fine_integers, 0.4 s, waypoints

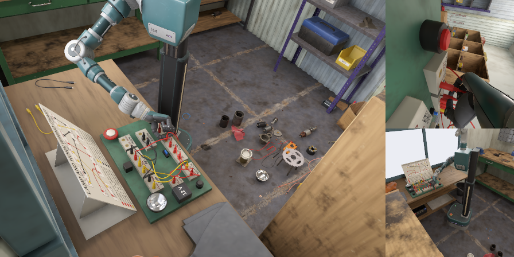R 398 233 843, 50 73 -47, -81 58 5, 0, tips 16 35 106, 19 55 108, 7 45 62, -10 43 56, -22 42 51. Base. Camera 1112 546 1791, -64 -19 -74, -43 89 14
39759,23261,84278,-9370,19010,6309,0,1571,3537,10592,1866,5525,10773,651,4498,6226,-991,4268,5603,-2181,4181,5095,0,0,0

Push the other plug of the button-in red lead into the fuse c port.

39732,23254,83769,-9384,19017,6304,0,1972,5131,9701,2170,4092,9913,652,4501,6220,-1000,4285,5569,-2144,4187,5109,-2,0,-2
